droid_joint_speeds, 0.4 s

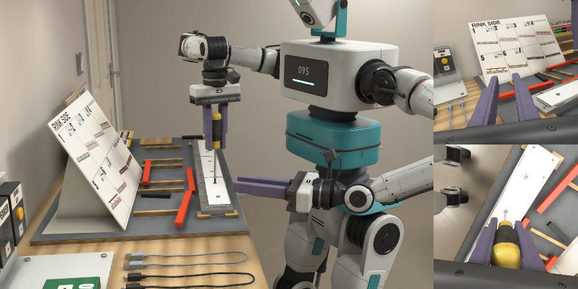R joints 102 19 -88 100 -78 94 -9, 409 -32 152, 1 0 -100, 100 0 1, 29. L joints -1 82 -34 119 -135 -27 16, 465 213 130, 69 -72 0, -72 -69 0, 24. Torso joints 399. Base. Camera 972 1128 531, -42 -86 -28, -90 44 -1

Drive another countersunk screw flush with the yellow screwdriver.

[0.08, 0.01, -0.10, -0.03, 0.06, -0.07, 1.80, 0.85, 0.00, 0.00, 0.00, 0.00, 0.00, 0.00, 0.00, 0.81, 0.000, 0.000, 0.000, 0.000]
